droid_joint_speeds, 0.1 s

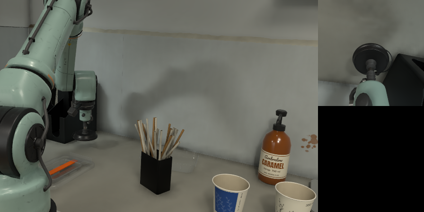R joints -19 45 18 97 -20 40 22, 800 198 60, 0 0 -100, -42 91 0, 0. Camera -86 -525 451, 88 42 -24, 44 -90 5

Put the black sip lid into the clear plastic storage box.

[0.01, -0.02, 0.00, 0.00, 0.01, 0.01, -0.01, 1.00]
